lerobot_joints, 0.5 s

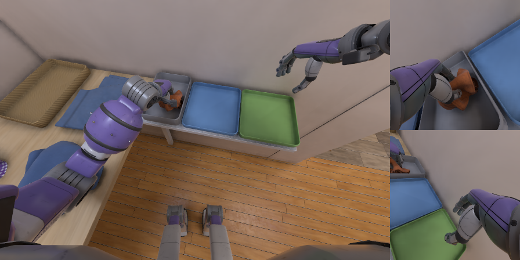R joints 52 69 -18 123 68 -74 20, 464 -279 1003, 0 0 -100, 94 34 0, 55, tips 15 12 124, 21 82 125, 4 82 125, -13 83 122. L joints 44 25 -33 113 10 -75 33, 517 109 842, 11 -2 -99, -99 13 -11, 10, tips 20 -42 122, 21 -68 125, 5 -66 124, -12 -61 121. Torso joints 440. Base. Head 0 63. Camera 146 0 1303, 45 0 -89, 0 -100 0
{"right_j1.pos": 51.9, "right_j2.pos": 69.2, "right_j3.pos": -17.8, "right_j4.pos": 123.2, "right_j5.pos": 67.5, "right_j6.pos": -73.7, "right_j7.pos": 19.5, "right_grip.pos": 58, "right_thumb_x.pos": 15.1, "right_thumb_y.pos": 11.6, "right_thumb_z.pos": 123.9, "right_index_x.pos": 20.9, "right_index_y.pos": 82.0, "right_index_z.pos": 125.3, "right_middle_x.pos": 4.4, "right_middle_y.pos": 82.2, "right_middle_z.pos": 125.1, "right_ring_x.pos": -12.6, "right_ring_y.pos": 82.7, "right_ring_z.pos": 121.8, "left_j1.pos": 43.7, "left_j2.pos": 25.4, "left_j3.pos": -32.9, "left_j4.pos": 112.5, "left_j5.pos": 10.2, "left_j6.pos": -75.1, "left_j7.pos": 33.0, "left_grip.pos": 10, "left_thumb_x.pos": 20.2, "left_thumb_y.pos": -41.9, "left_thumb_z.pos": 122.3, "left_index_x.pos": 20.7, "left_index_y.pos": -68.0, "left_index_z.pos": 125.1, "left_middle_x.pos": 4.5, "left_middle_y.pos": -65.7, "left_middle_z.pos": 124.1, "left_ring_x.pos": -12.4, "left_ring_y.pos": -61.2, "left_ring_z.pos": 121.1, "t1.pos": 439.9, "forward.pos": 0.0, "left.pos": 0.0, "turn_left.pos": 0.0, "pan.pos": -0.1, "tilt.pos": 63.0}

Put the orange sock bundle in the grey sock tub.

{"right_j1.pos": 52.0, "right_j2.pos": 69.1, "right_j3.pos": -17.8, "right_j4.pos": 123.2, "right_j5.pos": 67.5, "right_j6.pos": -73.8, "right_j7.pos": 19.5, "right_grip.pos": 57, "right_thumb_x.pos": 15.1, "right_thumb_y.pos": 11.7, "right_thumb_z.pos": 123.9, "right_index_x.pos": 20.9, "right_index_y.pos": 82.1, "right_index_z.pos": 125.2, "right_middle_x.pos": 4.1, "right_middle_y.pos": 82.9, "right_middle_z.pos": 125.2, "right_ring_x.pos": -12.6, "right_ring_y.pos": 82.7, "right_ring_z.pos": 121.7, "left_j1.pos": 42.3, "left_j2.pos": 26.1, "left_j3.pos": -32.7, "left_j4.pos": 114.7, "left_j5.pos": 10.2, "left_j6.pos": -76.1, "left_j7.pos": 33.3, "left_grip.pos": 0, "left_thumb_x.pos": 18.0, "left_thumb_y.pos": -61.8, "left_thumb_z.pos": 112.3, "left_index_x.pos": 20.6, "left_index_y.pos": -52.1, "left_index_z.pos": 120.8, "left_middle_x.pos": 4.5, "left_middle_y.pos": -59.7, "left_middle_z.pos": 122.1, "left_ring_x.pos": -12.4, "left_ring_y.pos": -59.2, "left_ring_z.pos": 121.1, "t1.pos": 439.8, "forward.pos": 0.1, "left.pos": 0.0, "turn_left.pos": 0.0, "pan.pos": -0.1, "tilt.pos": 63.0}
